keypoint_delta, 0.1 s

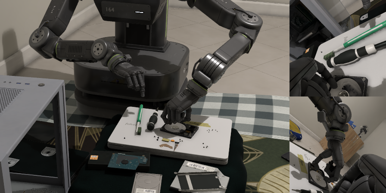R 5 596 1278, 35 85 -39, 57 -52 -63, 0, tips 18 37 67, 15 39 104, 5 36 62, -8 34 56, -19 32 50. L 111 649 1178, 0 100 0, 94 0 34, 15, tips 14 -20 91, 14 -59 91, 6 -36 62, -8 -34 55, -18 -33 49. Camera 891, 1 43 90, 100 -2 0

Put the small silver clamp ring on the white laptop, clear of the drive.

R500500500t500500500i500501500m500500501r500500500l500500500 L498510497505500500496500496t501501501i500500500m500500500r500500500l500501501
